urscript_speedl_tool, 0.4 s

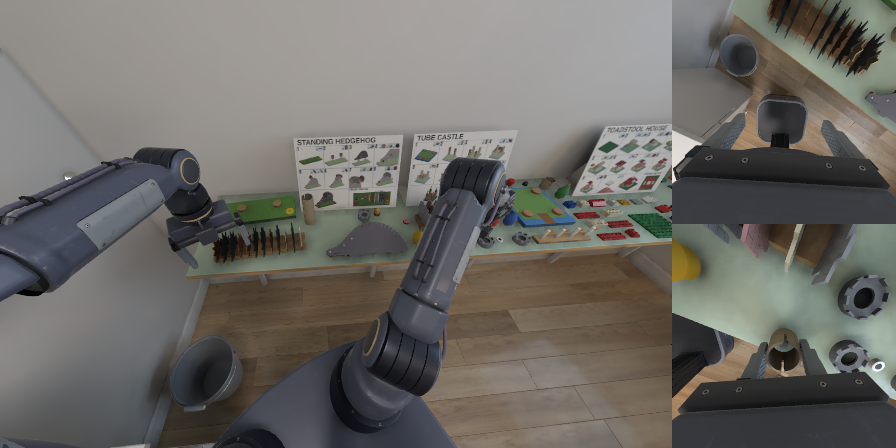R 468 655 500, -1 100 0, 83 0 56, 44. L -272 433 309, 0 100 0, 84 0 55, 110. Base. Head -33 48. Camera 692, 0 74 67, 100 0 0

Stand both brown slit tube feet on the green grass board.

speedl(in_tool([0.003, 0.001, -0.196, 0.00, 0.00, 0.00]), a=5) # right
rq_move(158) # right
speedl(in_tool([0.000, 0.000, 0.000, 0.00, 0.00, 0.00]), a=5) # left
rq_move(0) # left
set_base([0.000, 0.000, 0.000])
set_head([0.00, 0.00])
